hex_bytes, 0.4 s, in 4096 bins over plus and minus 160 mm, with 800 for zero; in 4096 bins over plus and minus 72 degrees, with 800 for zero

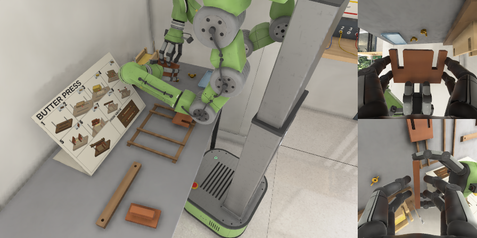R -44 629 934, -25 90 -37, -51 -45 -74, 26, tips 18 -21 146, 18 21 147, -18 21 147, -18 -21 146. L -55 657 916, 50 46 74, -83 0 56, 106, tips 18 62 147, 18 -60 146, -18 -60 147, -18 62 147. Base. Camera 819, 0 74 68, 100 0 0

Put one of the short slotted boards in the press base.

800800800800800800E9980085C8008007AB8008007AB80080085D7FB80080080080080080046D800800800800800800800800800800800800800800800
